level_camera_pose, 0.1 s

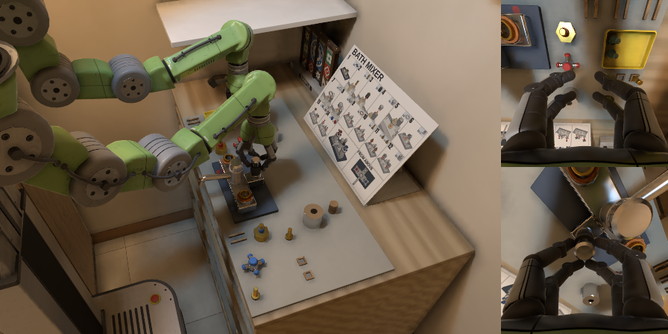R 20 804 799, 0 100 0, -95 0 32, 28, tips 18 -21 147, 18 23 147, -18 8 143, -18 -8 144. L -38 771 988, 0 100 0, -32 0 95, 27, tips 19 22 146, 18 -22 147, -18 -21 146, -18 21 146. Base. Camera 896, 0 72 69, 100 0 0
R505701450500600500405500532028t500500500i500500500m500500500r500500500 L491693497500600500468500595027t500500500i500500500m500500500r500500500 B500500500

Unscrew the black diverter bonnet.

R506701449500600500419500559030t500498500i500501500m500502500r500500499 Lm500501500
